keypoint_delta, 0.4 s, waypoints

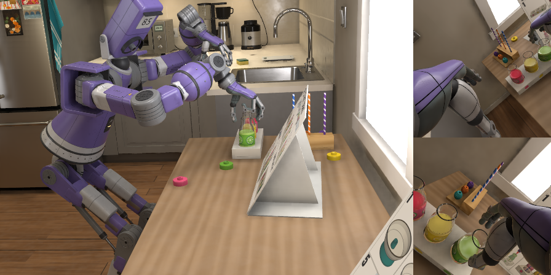R 114 409 1603, 1 100 0, 100 -1 -2, 66, tips 15 6 125, 24 88 126, 7 87 126, -10 40 66. L 17 253 1914, 0 100 0, -96 0 28, 96, tips 15 12 123, 21 -106 124, 4 -106 125, -13 -107 122. Base. Camera 548, -2 28 96, 100 6 0

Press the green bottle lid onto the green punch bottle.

R495465490500499500500499501t500500500i500500500m500500500r500500500 L500500500
